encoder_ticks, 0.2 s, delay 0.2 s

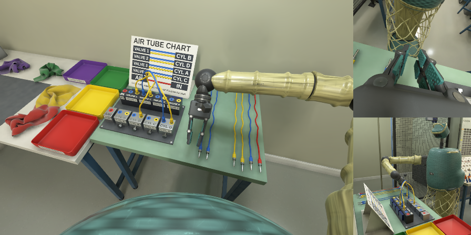R joints 90 43 81 117 133 86 -97, 473 -61 922, -71 18 -68, 24 97 1, 24. Torso joints 607. Camera 128 1 1452, 65 1 -76, 2 -100 0
3070,2537,2972,3380,3565,3024,943,24,607

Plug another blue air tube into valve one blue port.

3021,2551,2950,3312,3585,3067,863,24,607
